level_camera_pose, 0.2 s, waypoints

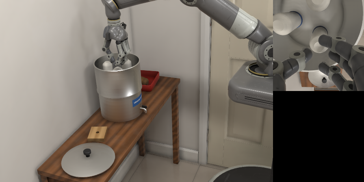R -143 651 1566, -4 100 2, 87 4 -49, 30, tips 0 -24 175, 30 8 176, 0 30 179, -30 11 177. Base. Camera 1640, -3 47 88, 100 7 0
R464663642496600502587504451030t500500500i500500500m500500500r500500500 B500500500

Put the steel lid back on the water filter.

R463657635487599505594514467031t500497501i500514502m500498499r500512501
